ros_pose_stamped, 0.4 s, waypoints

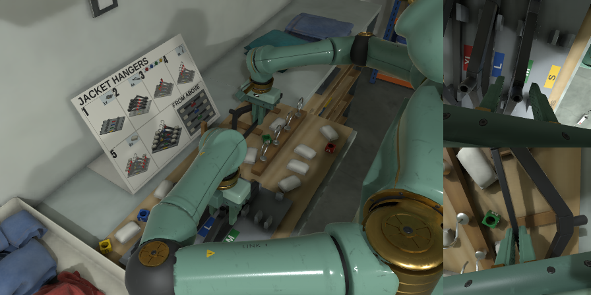R 532 -238 65, 1 0 -100, 100 1 1, 8. L 413 147 103, 0 0 -100, -100 0 0, 42. Base. Camera 132 580 807, 40 -60 -69, -84 -54 -1
right_pose: {position: {x: 0.5319, y: -0.2382, z: 0.0651}, orientation: {x: 0.705, y: 0.710, z: 0.003, w: 0.000}}
right_gripper: {position: 0.0081}
left_pose: {position: {x: 0.4133, y: 0.1471, z: 0.1030}, orientation: {x: -0.708, y: 0.706, z: 0.003, w: 0.001}}
left_gripper: {position: 0.0423}
base: {forward: 0.0000, left: 0.0000, turn_left: 0.000}

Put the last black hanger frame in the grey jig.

right_pose: {position: {x: 0.5324, y: -0.2256, z: 0.1616}, orientation: {x: 0.704, y: 0.709, z: 0.026, w: 0.027}}
right_gripper: {position: 0.0001}
left_pose: {position: {x: 0.4258, y: 0.1395, z: 0.1758}, orientation: {x: -0.708, y: 0.706, z: 0.002, w: 0.001}}
base: {forward: 0.0001, left: 0.0001, turn_left: 0.000}
